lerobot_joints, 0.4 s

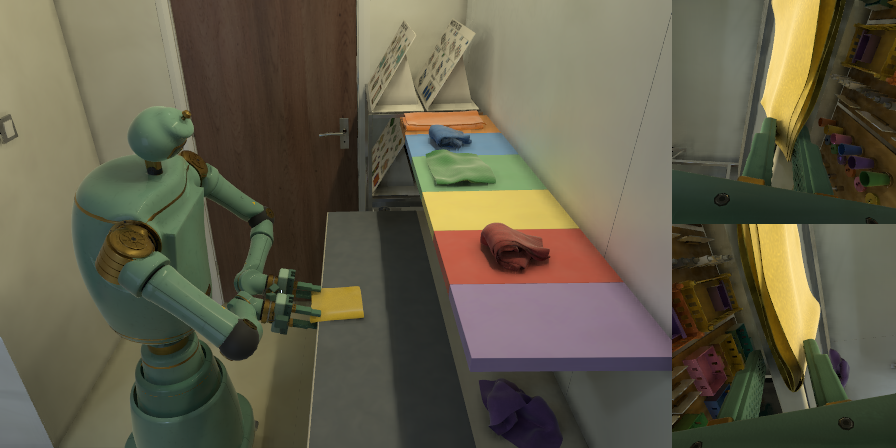R joints 65 19 -116 108 16 -124 66, 473 -56 842, 97 0 -23, 23 0 97, 35. L joints 50 24 -99 110 -5 -112 46, 470 61 851, 98 0 -19, -19 0 -98, 16. Torso joints 306. Base. Camera 585 -1156 1767, -3 87 -49, 100 2 -3
{"right_j1.pos": 65.0, "right_j2.pos": 18.6, "right_j3.pos": -116.4, "right_j4.pos": 108.3, "right_j5.pos": 16.2, "right_j6.pos": -124.2, "right_j7.pos": 66.4, "right_grip.pos": 32, "left_j1.pos": 49.5, "left_j2.pos": 24.2, "left_j3.pos": -99.3, "left_j4.pos": 109.6, "left_j5.pos": -5.1, "left_j6.pos": -112.0, "left_j7.pos": 45.9, "left_grip.pos": 14, "t1.pos": 306.2, "forward.pos": 0.0, "left.pos": 0.0, "turn_left.pos": 0.0}

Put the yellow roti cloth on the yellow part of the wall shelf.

{"right_j1.pos": 64.7, "right_j2.pos": 18.8, "right_j3.pos": -116.1, "right_j4.pos": 108.2, "right_j5.pos": 15.8, "right_j6.pos": -123.4, "right_j7.pos": 65.9, "right_grip.pos": 45, "left_j1.pos": 49.3, "left_j2.pos": 24.1, "left_j3.pos": -99.2, "left_j4.pos": 109.3, "left_j5.pos": -5.4, "left_j6.pos": -111.7, "left_j7.pos": 46.0, "left_grip.pos": 7, "t1.pos": 307.7, "forward.pos": 0.0, "left.pos": 0.0, "turn_left.pos": 0.0}
